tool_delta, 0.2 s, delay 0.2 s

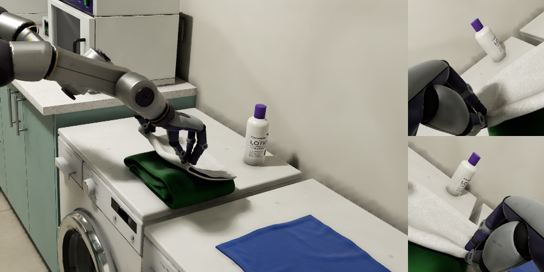R 7 554 1153, 15 98 10, 82 -18 55, 0, tips 16 42 137, 23 57 138, 5 56 138, -12 53 134. L -105 556 1328, 16 98 12, -81 20 -55, 0, tips 17 -43 138, 23 -58 139, 5 -56 139, -12 -53 134. Camera 684, 4 39 92, 100 -9 0

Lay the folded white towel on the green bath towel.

R499474521507500500500t506541478i498474487m500488493r500500500 L499527521499500500500t506456476i498527486m500515491r500500500
